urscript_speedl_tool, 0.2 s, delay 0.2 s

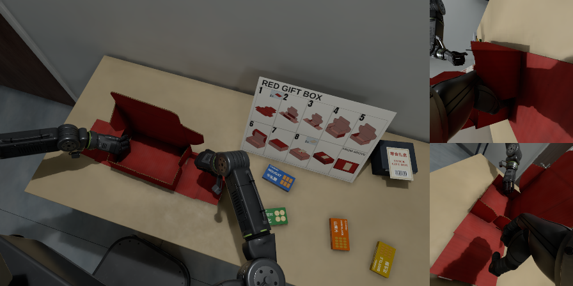R -30 930 296, 5 100 -3, -84 5 53, 8, tips 13 11 91, 16 27 66, 5 36 62, -8 34 56, -18 33 50. L -339 1005 426, 32 76 56, -86 -1 51, 0, tips 12 -34 104, 17 -44 105, 4 -43 105, -10 -42 102, -23 -41 92. Base. Camera 1027, 0 92 39, 100 0 0

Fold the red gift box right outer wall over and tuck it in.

speedl(in_tool([-0.018, -0.066, 0.123, 0.00, 0.03, 0.39]), a=5) # right
rq_move(229) # right
set_thumb([0.000, 0.000, 0.000]) # right
set_index([0.000, 0.000, 0.000]) # right
set_middle([0.000, 0.000, 0.000]) # right
set_ring([0.000, 0.000, 0.000]) # right
set_little([0.000, 0.000, 0.000]) # right
speedl(in_tool([0.000, -0.001, 0.003, 0.00, 0.00, 0.00]), a=5) # left
rq_move(255) # left
set_thumb([0.000, 0.000, 0.000]) # left
set_index([0.000, 0.000, 0.000]) # left
set_middle([0.000, 0.000, 0.000]) # left
set_ring([0.000, 0.000, 0.000]) # left
set_little([0.000, 0.000, 0.000]) # left
set_base([0.000, 0.000, 0.00])
